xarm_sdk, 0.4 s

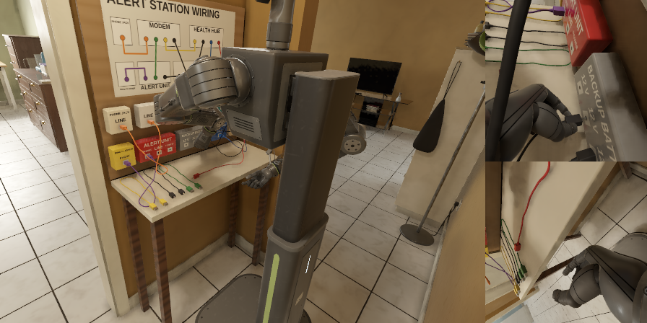R 224 -130 836, 17 98 7, 47 -1 -89, 16, tips 13 19 104, 13 60 105, 6 36 62, -8 34 55, -18 33 50. L 533 -125 909, 67 -46 -58, 7 -74 67, 4, tips 13 -27 104, 13 -50 105, 6 -38 53, -8 -36 47, -18 -35 42. Base. Camera -368 602 1386, 58 -69 -44, -74 -67 7
right.set_servo_cartesian([223.7, -130.5, 835.9, -85.3, -27.4, -11.8])
right.set_gripper_position(171)
right.move_thumb(12.7, 19.1, 104.4)
right.move_index(12.8, 59.7, 105.3)
right.move_middle(5.6, 36.2, 61.8)
right.move_ring(-8.1, 34.1, 55.4)
right.move_little(-18.3, 33.2, 49.9)
left.set_servo_cartesian([533.0, -124.7, 908.6, 130.7, -27.9, 33.7])
left.set_gripper_position(43)
left.move_thumb(12.9, -27.1, 104.3)
left.move_index(13.3, -49.8, 105.4)
left.move_middle(5.6, -37.8, 52.7)
left.move_ring(-8.1, -35.7, 47.0)
left.move_little(-18.4, -35.0, 42.3)
base.move(0.0, 0.0, 0.0)

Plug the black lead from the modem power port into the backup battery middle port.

right.set_servo_cartesian([223.6, -130.7, 835.8, -85.4, -27.4, -11.7])
right.set_gripper_position(174)
right.move_thumb(12.7, 19.0, 104.4)
right.move_index(12.5, 60.0, 105.3)
right.move_middle(5.6, 36.5, 61.4)
right.move_ring(-8.1, 33.9, 55.0)
right.move_little(-18.0, 33.3, 49.3)
left.set_servo_cartesian([531.0, -124.3, 908.7, 131.0, -27.4, 34.1])
left.set_gripper_position(0)
left.move_thumb(14.8, -46.6, 96.7)
left.move_index(17.1, -30.0, 96.7)
left.move_middle(5.6, -37.8, 52.6)
left.move_ring(-8.3, -35.1, 46.9)
left.move_little(-18.1, -35.1, 42.2)
